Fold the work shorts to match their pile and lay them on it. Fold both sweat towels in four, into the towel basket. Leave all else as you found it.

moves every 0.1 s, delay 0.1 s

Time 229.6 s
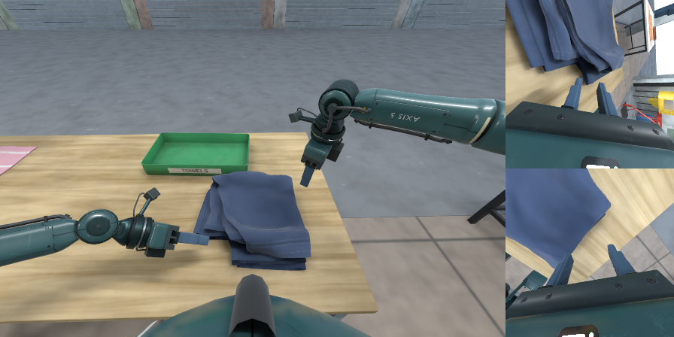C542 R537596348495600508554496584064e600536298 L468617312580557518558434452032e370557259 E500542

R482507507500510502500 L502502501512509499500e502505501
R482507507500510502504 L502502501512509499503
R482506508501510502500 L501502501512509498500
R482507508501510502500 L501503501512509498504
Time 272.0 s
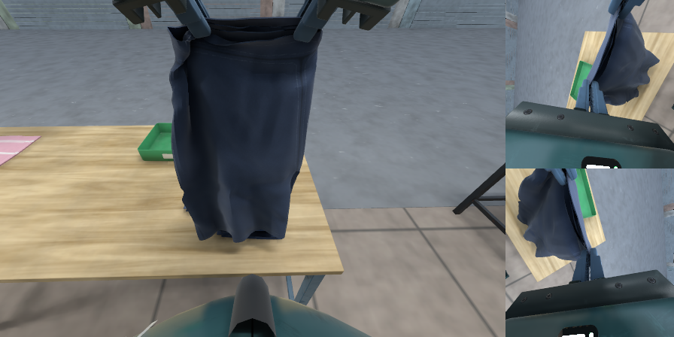C542 R514510323481567572508428569004e596495283 L483510323518567572509571431005e402497284 E500542

R501505502 L500505501
R501511504499500500500 L499511503499500500500
R500518506e504506503 L499518506
R500522507499499499500e504507503 L499523508499500501500
R501524509 L499525509
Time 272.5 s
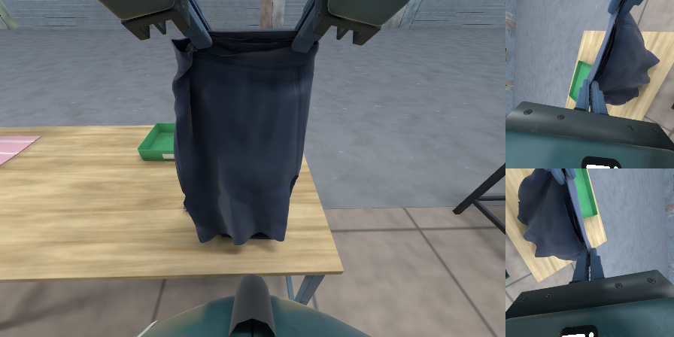C542 R514514324481568571508429570004e596497284 L482514324518568571509571430005e401499286 E500542

R501523511499500500500 L499523510
R500521514 L499520514499500500500
R500519517499500500500 L498518517
R500516520 L498516520499500500500
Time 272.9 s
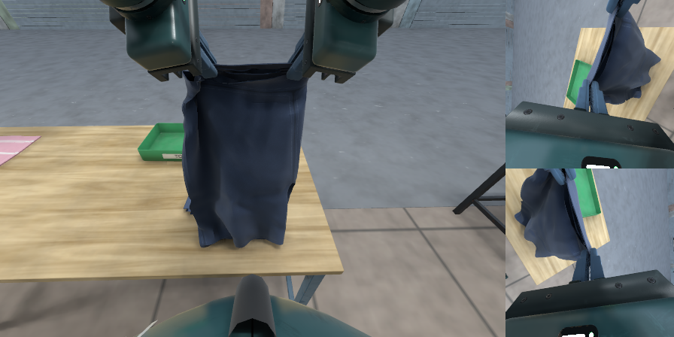C542 R514524329481569570507430571004e598501287 L482524329518569570508570429005e400504288 E500542

R501513522499500500500 L499514522499500500500
R501513523499500500500 L499513524499500500500e501508505
R500513523499500500500 L500513524499500500500e501507505
R500513524499500500500 L499512524499500500500
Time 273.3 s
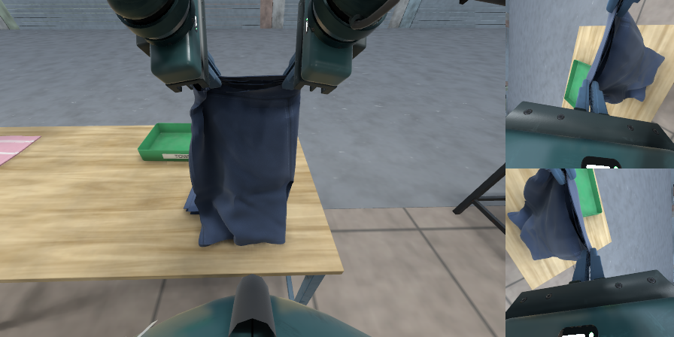C542 R514530338481570568507432573004e597506290 L482531338518571568508568427005e400508291 E500542

R500513524 L499512524
R500512524499500500500 L499513524499500501500
R500512523499500500500 L500513524
R500512524 L500511524499500500500
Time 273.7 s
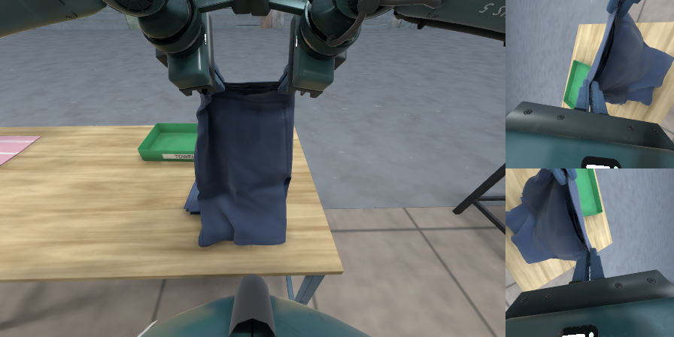C542 R514536348481572567507433574004e596510293 L482536348518572567508567426005e401512294 E500542

R500511525499500500500 L500511524
R500510525e494504506 L499510525
R500509525 L499509525500500500500
R500508525500500500500 L500508525
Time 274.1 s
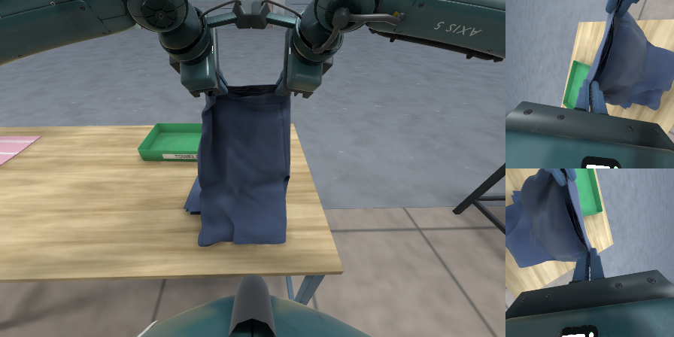C542 R514542358481573565507435575004e594513296 L482542358519573566507566425005e403516297 E500542

R500509525 L500509525499500500500
R500509525 L500509525
R500509525500500500500 L500509525e510503506
R500508525499500500500 L500508525500500501500
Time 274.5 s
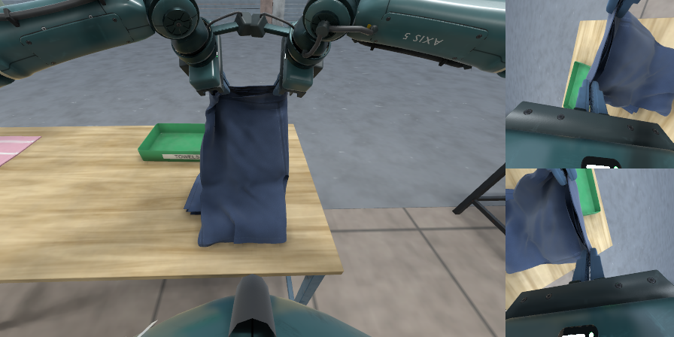C542 R514546369481574565506435576004e590516299 L482546369519574565508564424005e406519300 E500542

R499508525 L500507525
R499508525 L500509525500500500500
R499508525500500500500 L499509525
R500507526 L500508526500500500500
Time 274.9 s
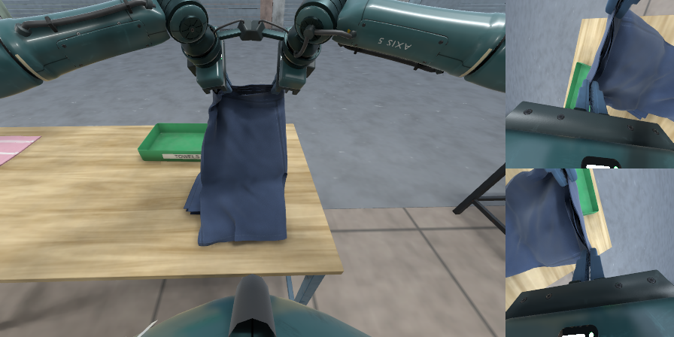C542 R514549380481575564506436577004e585519303 L482549379518575564507564423005e411521303 E500542

R500507526 L500507526
R500507526 L500507526
R499506526 L500506525
R499505526 L500506525
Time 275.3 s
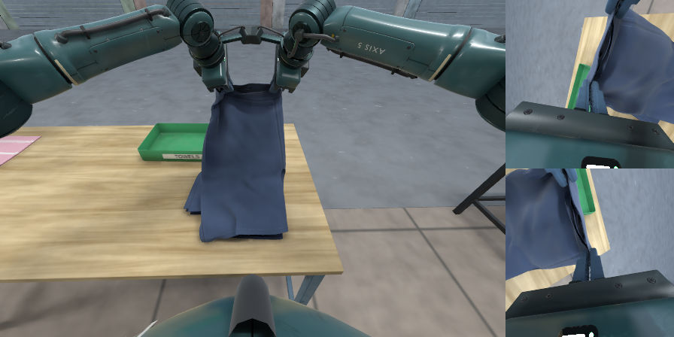C542 R514553391481575563506437577004e579522306 L482553390518575564507563423005e417524306 E500542

R500505525 L500505525
R500505521 L500505521
R500503515 L500503515
R500500508 L500501507
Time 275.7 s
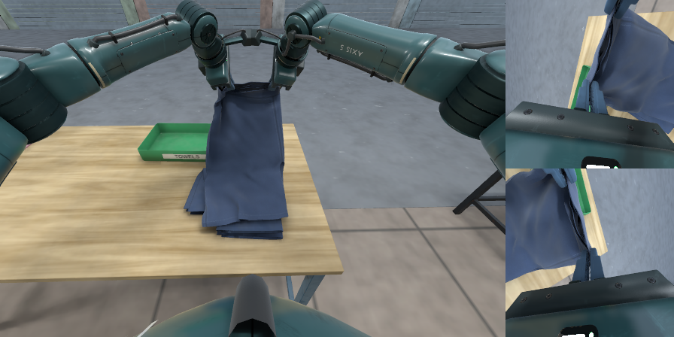C542 R514556401481575563506437577004e571525309 L481556400518575563507563423005e425527308 E500542

L500500502
R500500500
hold
hold
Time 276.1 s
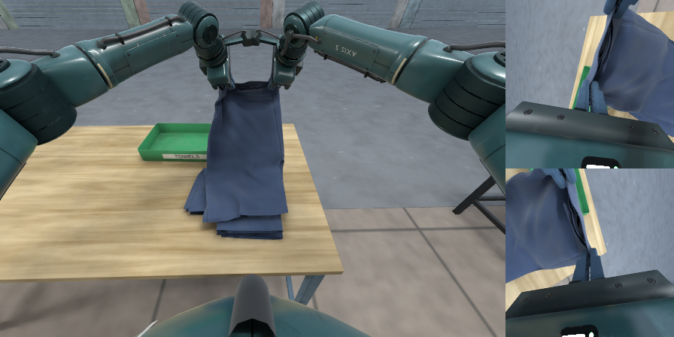C542 R514556403481575563506436577004e569526309 L482556402518575564507564423005e427527309 E500542

hold
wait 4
R498499501 L498498502500500499500
R495499504500500499500 L495496504
R492499507501500498500 L493494507500500498500
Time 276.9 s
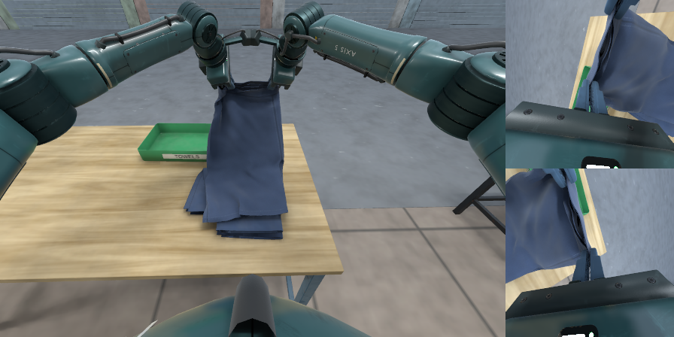C542 R513556403481575563506436577004e569526309 L481556403519575564508564423005e427527309 E500542

R490499508501501498500 L492493509501501498500
R491499509501501498500 L491492510501501498500
R490499509500501498500 L491492510501501498500
R490499509500501498500 L490492511500500498500
